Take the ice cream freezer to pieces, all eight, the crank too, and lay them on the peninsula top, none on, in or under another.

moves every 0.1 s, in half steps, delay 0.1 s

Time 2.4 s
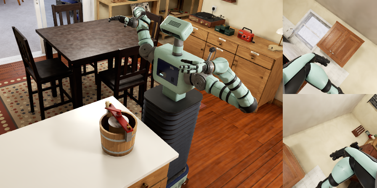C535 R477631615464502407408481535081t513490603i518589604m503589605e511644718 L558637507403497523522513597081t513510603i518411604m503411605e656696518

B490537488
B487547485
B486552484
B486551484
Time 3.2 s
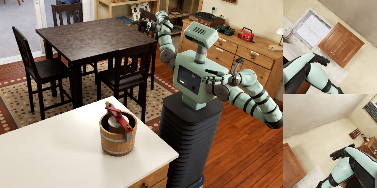C535 R510631599457502410412480542081t513490603i518589604m503589605e548645701 L582637485405496530530512595081t513510603i518411604m503411605e678695490

hold
hold
hold
hold
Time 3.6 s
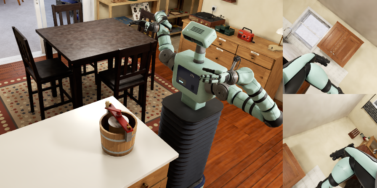C535 R507631602457501410411481542081t513490603i518589604m503589605e549645701 L579637488405497531530513595081t513510603i518411604m503411605e678695490

hold
hold
hold
hold
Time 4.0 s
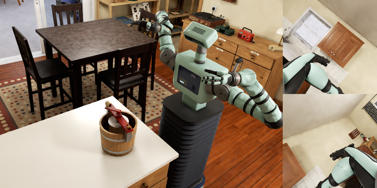C535 R509631600457502410412480542081t513490603i518589604m503589605e549644700 L581637485405496531530512595081t513510603i518411604m503411605e678696490

hold
L499498502
Ri499500500m500489500
Ri497500500m500467492
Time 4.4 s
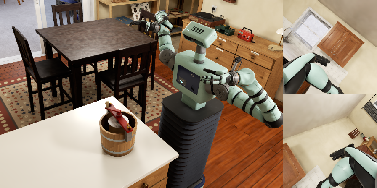C535 R508631600457502410411481542081t513490603i518589604m503587605e549644700 L580637486405497531530513595081t513510603i518411604m503411605e678696490

Ri496500500m501452473
Ri496500500m502460461
Rm502480466
hold
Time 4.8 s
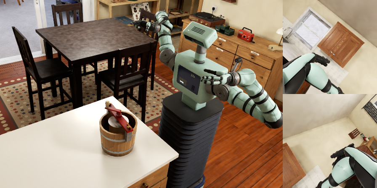C535 R508631600457502410411481542062t513490603i514589604m505539574e549644700 L580637486405496531530513595081t513510603i518411604m503411605e678696490

Rm500499493
hold
hold
R499500502498498496500
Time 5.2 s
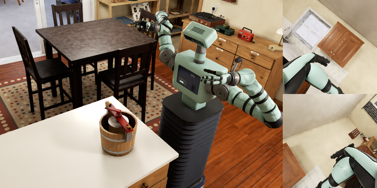C535 R508631600457502410411481542060t513489603i513588604m505537562e549644700 L580637486405497531530513595081t513510603i518411604m503411605e678696490

R496506499496494489500e495504504
R491512498492490481500e494506505
R488516496488486470500e487512507
R491520493482482461500e481516508
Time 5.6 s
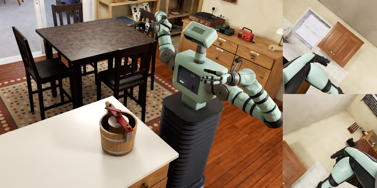C535 R507634599464502407407497536060t513489603i513588604m505537562e547646701 L580637486405497531530513595081t513510603i518411604m503411605e678696490

R493524489476478453500e477520510
R497524485472472445500e471524511
R500520480466466436500e466528511
R507514478458464427500e463530509
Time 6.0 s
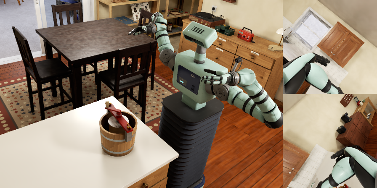C535 R507639596480494402408535516060t513489603i513588604m505537562e543649703 L580637486405497531530513595081t513510603i518411604m503411605e678696490

R514504475451462419500e457534507
R517488475446460413500e452536503
R516472477441458403500e448538498
R509456482437456395500e444540494
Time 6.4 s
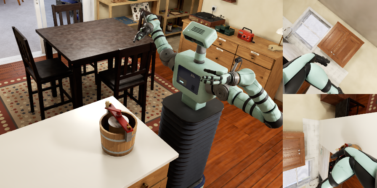C535 R511638590495462408451581469060t513489603i513588604m505537562e534656705 L580637486405497531530513595081t513510603i518411604m503411605e678696490

R493444489434458390500e441540487
R472436494431462383500e441538482
R448438498433466377500e440536473
R423448498435470371500
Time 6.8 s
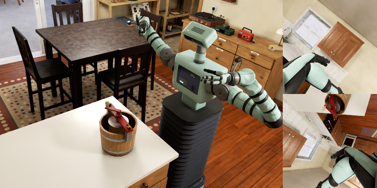C535 R505623588464433435545549425060t513489603i513588604m505537562e518667701 L580637486405497530530513595081t513510603i518411604m503411605e678696490

R401468494438474368500
R385498484446480367500e442530455
R378530474454486368500e444528449
R380564462462494369500e451520446
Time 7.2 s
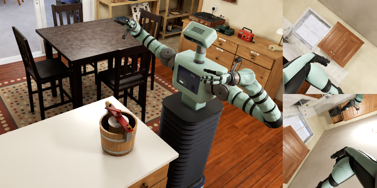C535 R482621586423464448563466430060t513489603i513588604m505537562e509672694 L580637486405497530530513595081t513510603i518411604m503411605e678696490

R394594453473500372500e456516446
R418618446482504377500e462510445
R443634443494508384500e466506443
R472642445502512393500e470504441
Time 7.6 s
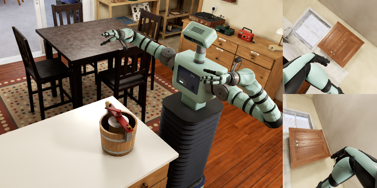C535 R459646574422535449501418442060t513489603i513588604m505537562e499676682 L580637486405497530530513595081t513510603i518411604m503411605e678696490

R495644451511516402500e474500442
R514636460518516412500e479498443
R527622468522516423500e482498445
R537608475524516433500e485496448
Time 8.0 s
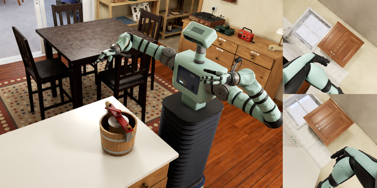C535 R459680564461584461442445440060t513489603i513588604m505537562e493676670 L580637486405497530530513595081t513510603i518411604m503411605e678696490

R541590484524514443500
R542574492524512453500
R539560495522510462500
R534544499518508471500
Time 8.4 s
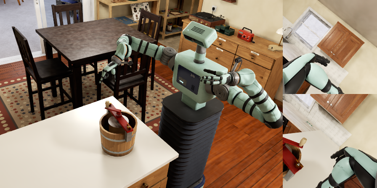C535 R470702561499598482420489441060t513489603i513588604m505537562e490676657 L580637486405497530530513595081t513510603i518411604m503411605e678696490

R526530502514506478500
R518518504511504486500
R510508503505502494500
hold
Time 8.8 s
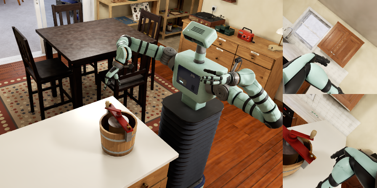C535 R474708561510599490417503444060t513489603i513588604m505537562e489675654 L580637486405497530530513595081t513510603i518411604m503411605e678696490

hold
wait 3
R502494504
hold
R502496504
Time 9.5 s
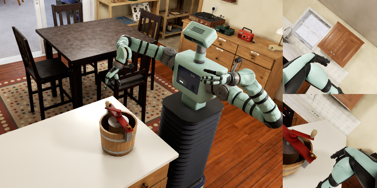C535 R474707561510599490417503444060t513489603i513588604m505537562e489675654 L580637486405497531530513595081t513510603i518411604m503411605e678696490

hold
hold
hold
L500500497503500500500
L498508483506498499500e494510495
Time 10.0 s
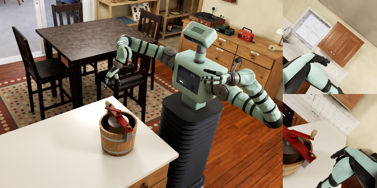C535 R474707561510599490417503444060t513489603i513588604m505537562e489675654 L580637486405496531530512595081t513510603i518411604m503411605e678696490

L495518468511496499500e485522491
L487528455517496498500e478532486
L476542443521496496500e466538481
L463558441523496493500e452542478
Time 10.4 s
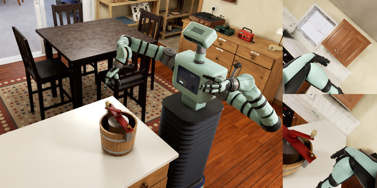C535 R474707561510599490417503444060t513489603i513588604m505537562e489675654 L577643477404495528528502596081t513510603i518411604m503411605e675700488

L443570446527498488500e441544475
L420582456528502484500e427540474
L398590474526506480500e411536474
L378594501522510474500e396528475
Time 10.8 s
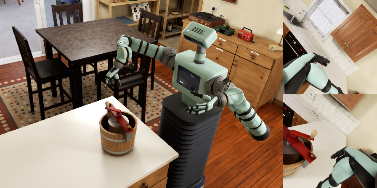C535 R474707561510599490417503444060t513489603i513588604m505537562e489675654 L559663464404500529528476593081t513510603i518411604m503411605e657712481

L359596532517514468500e382518479
L348594562508518463500e373504485
L350584589498520460500e368486494
L360578609489520459500e366474502
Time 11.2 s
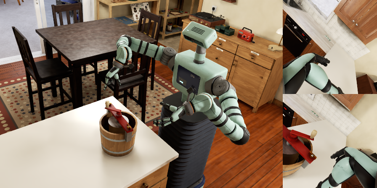C535 R474708561510599490417503444060t513489603i513588604m505537562e489675654 L530683473411519540531462587081t513510603i518411604m503410605e636714478

L375568621479520458500e371460513
L395560621469518461500e379450522
L416550612463516463500e391442529
L436542595459514468500e405442535
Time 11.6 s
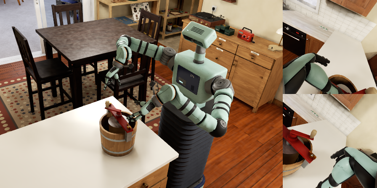C535 R474707561510599490417503444060t513489603i513588604m505537562e489675654 L503700499428553545533469589081t513510603i518411604m503410605e608706480

L453530577457510474500e419442539
L466522560458506480500e435448538
L477514543464504485500e447456535
L485508529472502491500e464464527
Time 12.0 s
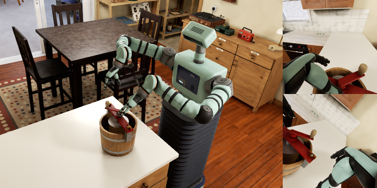C535 R474707562510599490417503444060t513489603i513588604m505537562e489675654 L492708516444579526536494593081t513510603i518411604m503410605e587691490

L491502518479502494500
L498498509490502497500
hold
L503496500500500500500
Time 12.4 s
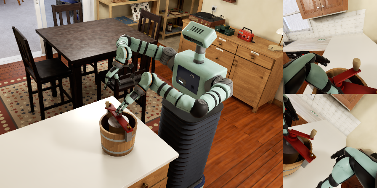C535 R474707562510599490417503444060t513489603i513588604m505537562e489675654 L490709518447583519536502593081t513510603i518411604m503410605e584688493

hold
hold
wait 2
L507496501
L507494501
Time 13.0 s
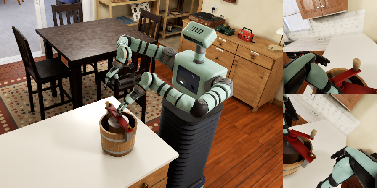C535 R474707562510599490417503444060t513489603i513588604m505537562e489675654 L490709518447583519536502593081t513510603i518411604m503410605e584688493

hold
hold
hold
R515510484t500505501i500494501 Lt500495501i500505501m500506500
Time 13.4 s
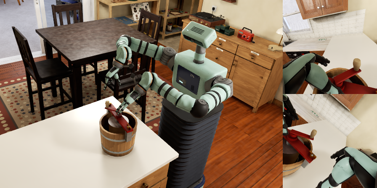C535 R474707562510599490417503444060t513489603i513588604m505537562e489675654 L491708518447583519536502593081t513510603i518411604m503410605e584688493

R529522466t500511501i500489501 Lt500489501i500511501m500511500
R529524462t500512501i500488500 Lt500489501i500512501m500512500
R526520467t500513500i500492499 Lt500488500i500511500m500512500
R516510482t500504501i500501500 Lt500489500i500510500m500511500
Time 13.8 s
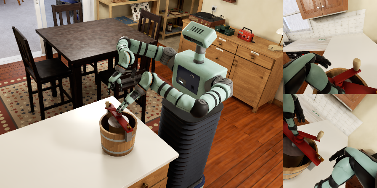C535 R479712555510599490417503444043t513500605i513575606m505537562e489676649 L491709518447583519536502593065t513500605i518423606m503422605e584688493

Rt501520499i501484499m500500498 Lt500490500i500506500m500504500
Rt500502500i500499500m501500500 Lt500498500i500501500m500501500
Rt501516498i501484498m500500499 Lt500497500i500502500m500501500
Rt499495500i499504500m500500501 Lt501483498i500512499m500508499
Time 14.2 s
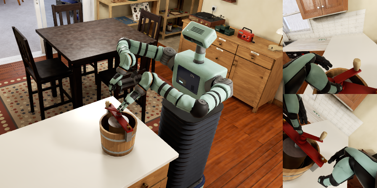C535 R480713554510599490417503444027t513513605i513567606m506537562e489677646 L491708518447583519536502593050t513491605i518429606m504428605e585687493

Ri499504500 Lt500499500i500502500m500502500
R504496498t499492500 Lm500501500
R505496496
hold
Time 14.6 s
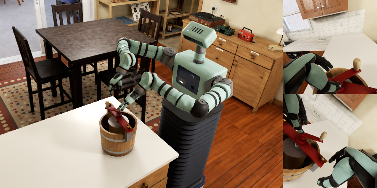C535 R480713553510599490417503444032t512509605i512570606m505537562e489677646 L491709518447583519536502593043t513488605i518433606m504432605e585688493

hold
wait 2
L500506503t500495500i500505500m500505500
L498514503
L496518502500498500500i500505500m500505500
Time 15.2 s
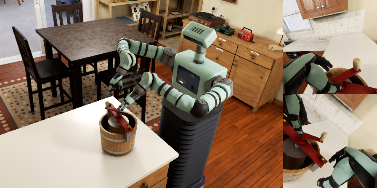C535 R480713553510599490417503444033t512508604i512571606m505537562e489677646 L490710518447583519536502593042t513488605i518434606m504434605e584689493

L493518502t500496500i500506500m500505500
L493518502t500496500i500506500m500505500
L496518502t500496500i500506500m500505500
L497516500t500495500i500506500m500505500
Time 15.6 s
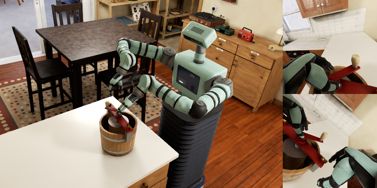C535 R480713553510599490417503444033t512508604i512571606m505537562e489677646 L488715519447583519536502593030t513483605i518441606m504440605e583691494

L499512502t500495500i500506500m500505500
Lt500495500i500506500m500505500
L502500501t500495500m500505500
Lt499500500i500501499m500505500
